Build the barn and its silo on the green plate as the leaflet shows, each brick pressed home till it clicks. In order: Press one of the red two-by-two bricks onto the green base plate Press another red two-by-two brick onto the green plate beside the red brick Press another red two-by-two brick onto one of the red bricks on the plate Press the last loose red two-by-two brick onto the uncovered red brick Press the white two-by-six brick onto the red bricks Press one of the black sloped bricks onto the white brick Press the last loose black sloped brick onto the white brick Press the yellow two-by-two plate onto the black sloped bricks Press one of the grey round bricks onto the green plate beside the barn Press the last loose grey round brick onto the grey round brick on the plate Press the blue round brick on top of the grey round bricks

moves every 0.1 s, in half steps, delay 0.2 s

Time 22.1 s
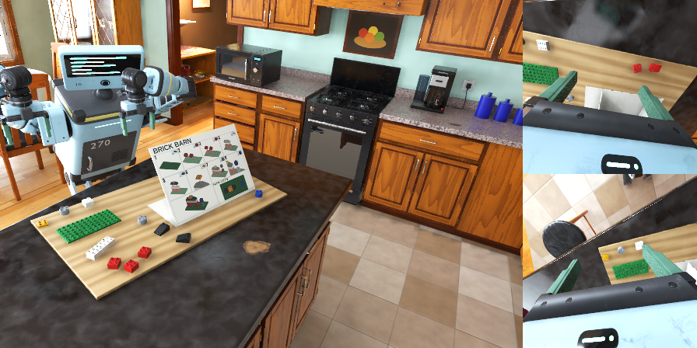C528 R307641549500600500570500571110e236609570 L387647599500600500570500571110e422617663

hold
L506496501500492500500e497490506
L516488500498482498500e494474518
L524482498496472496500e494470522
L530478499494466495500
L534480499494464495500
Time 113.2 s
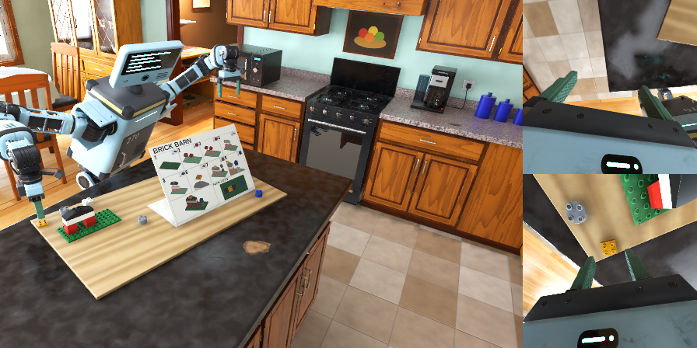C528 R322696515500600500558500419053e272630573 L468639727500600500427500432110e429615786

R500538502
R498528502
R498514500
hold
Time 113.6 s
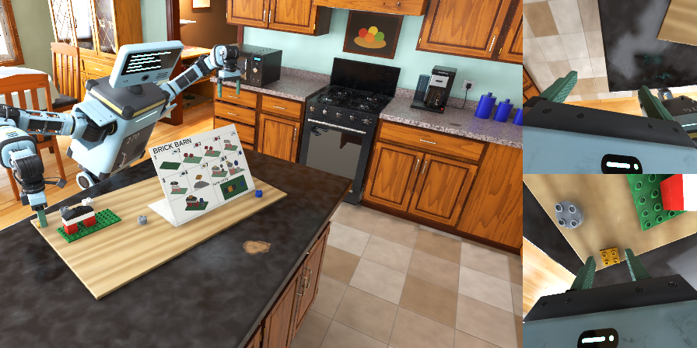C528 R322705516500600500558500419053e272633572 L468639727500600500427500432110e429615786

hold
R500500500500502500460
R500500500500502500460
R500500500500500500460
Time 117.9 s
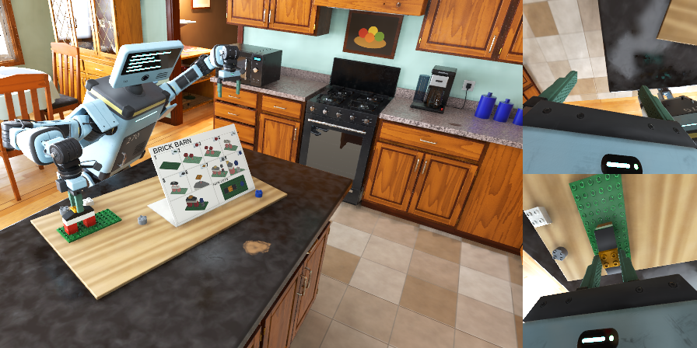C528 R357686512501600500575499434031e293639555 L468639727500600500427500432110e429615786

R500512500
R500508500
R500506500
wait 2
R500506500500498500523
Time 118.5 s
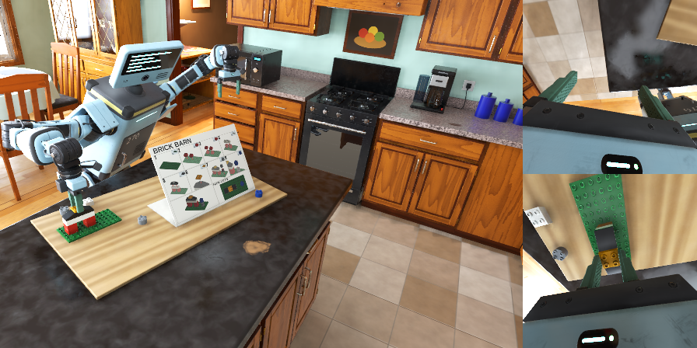C528 R357686512500600500575500434031e293639555 L468639727500600500427500432110e429615786

hold
R500506500500500500500
hold
hold
hold
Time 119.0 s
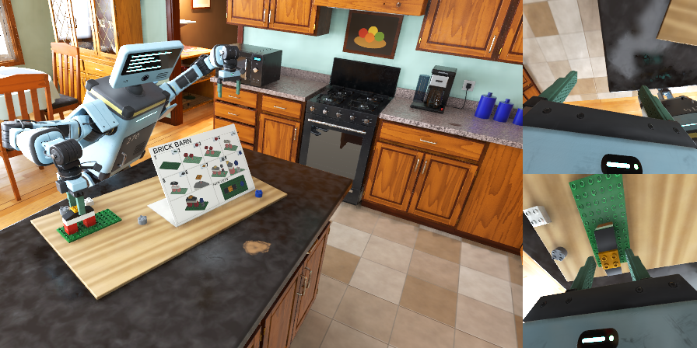C528 R357687512500600500576500435054e293639555 L468639727500600500427500432110e429615786

R498488502
R491470507500504500500
R474458522500512500500
R452458540500522500500
R439468554500528500500
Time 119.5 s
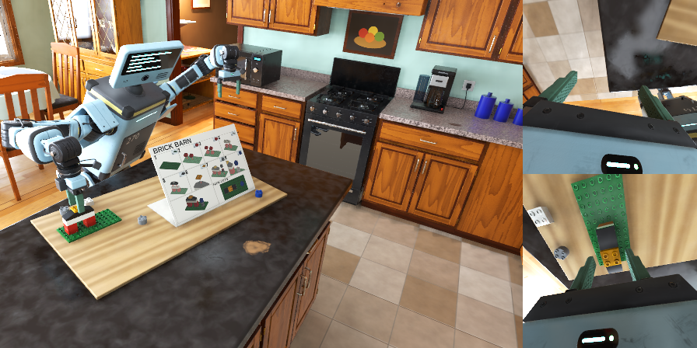C528 R356683513501600500575500434054e292638556 L468639727500600500427500432110e429615786

R434480560500532500500
R436500558502532500500e436474560
R440522557502532500500
R451546548502532500500
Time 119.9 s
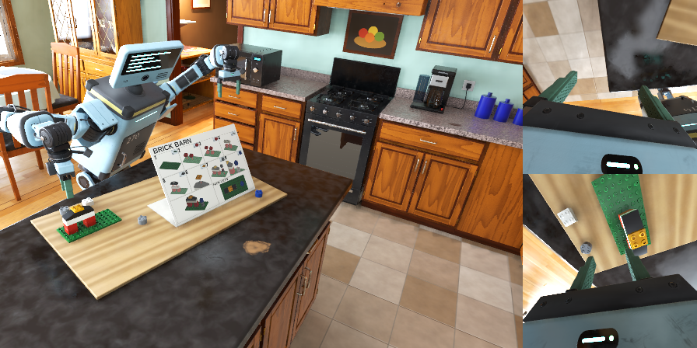C528 R344676524501600499560499420054e280628567 L468639727500600500427500432110e429615786

R465568533502532500500
R480572518500526500500
R491560507500518500500
R496536502500510500500
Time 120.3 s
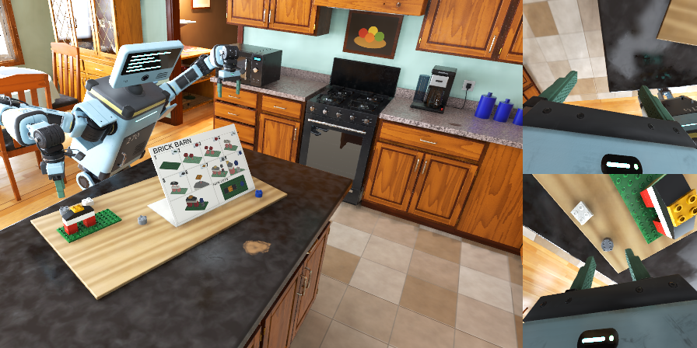C528 R333686534501600500539500408054e269626578 L468639727500600500427500432110e429615786

R498516500
hold
hold
hold
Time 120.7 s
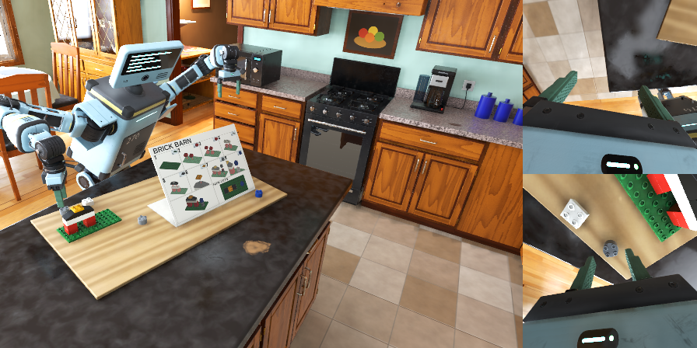C528 R332695535501600500530499405054e269626578 L468639727500600500427500432110e429615786

hold
R502512498
R502526498
R500536498e503514488
R500538498
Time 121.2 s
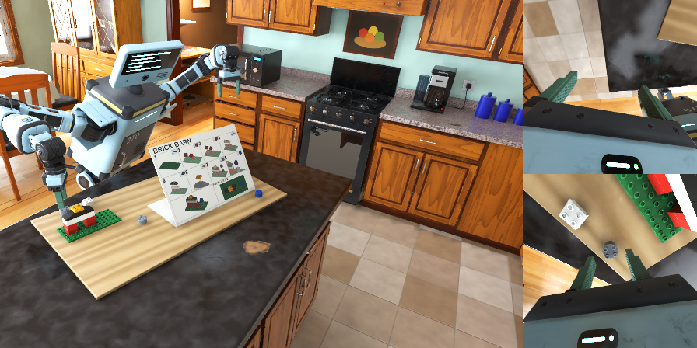C528 R332696535501600500531500405054e269626578 L468639727500600500427500432110e429615786

R500532500
R500522500
hold
hold
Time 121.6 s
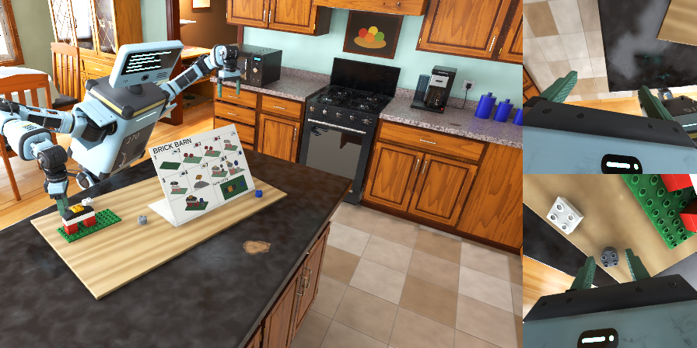C528 R332704534501600500531500405054e270628576 L468639727500600500427500432110e429614786

R500500500500500500460
R500500500500500500460
R500500500500500500460
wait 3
R500500500500500500460
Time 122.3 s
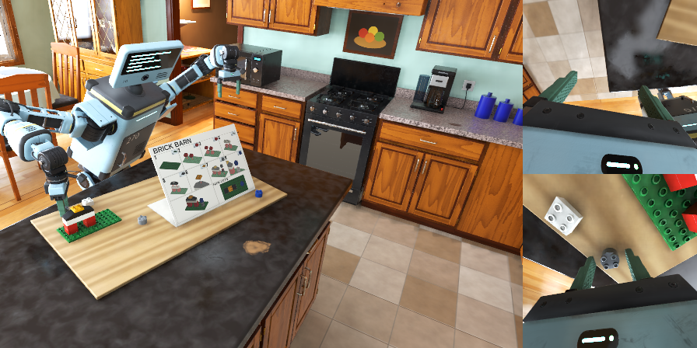C528 R332705535501600500531500405050e270628575 L468639727500600500427500432110e429614786

R500500500500500500469
hold
hold
R508476499500498500500
R516452498500494500500
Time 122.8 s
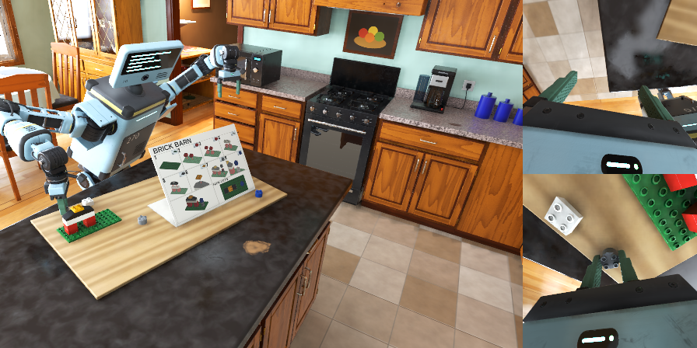C528 R332705535501600500531500405030e270628575 L468639727500600500427500432110e429614786

R536438497502488502500
R557432495502482502500
R571434493500480500500e540516458
R579438491500478500500
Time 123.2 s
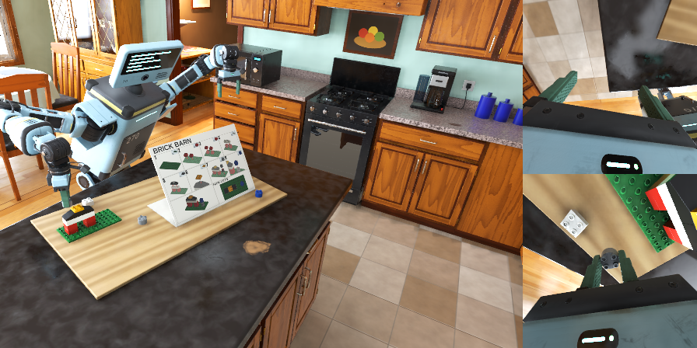C528 R338694534500600500537500407030e272627574 L468639727500600500427500432110e429614786

R579442493500478500500
R577446493500478500500
R571462491500480500500
R569476491500484500500
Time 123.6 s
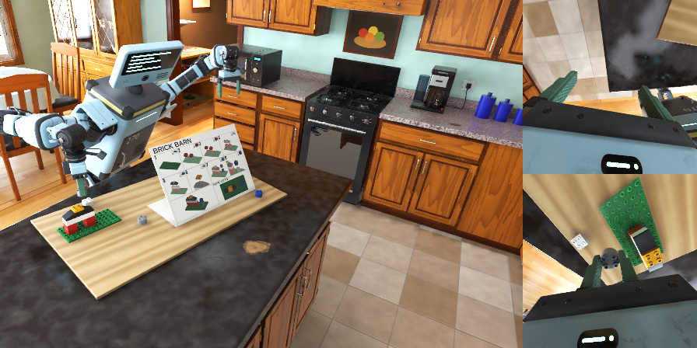C528 R355680532500600500552500414030e282631564 L468639727500600500427500432110e429615786

R563492492500484500500
R547532494500482500500e538536476
R533572495500480500500e515514491
R518590498498480498500e498504500
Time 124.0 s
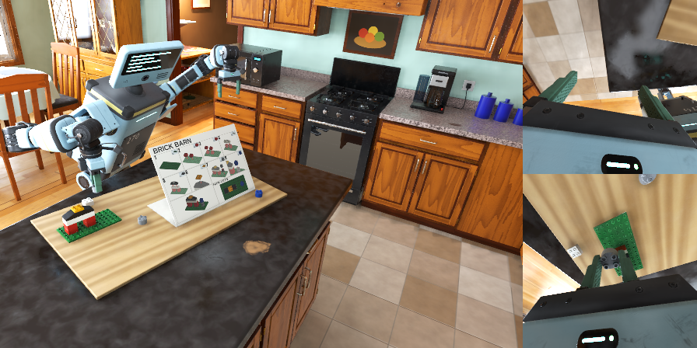C528 R369676531500600501563501422030e297641553 L468639727500600500427500432110e429615786

R508592501498480498500e496500502
R502572500500486498500
R500552500500490500500
R500526500
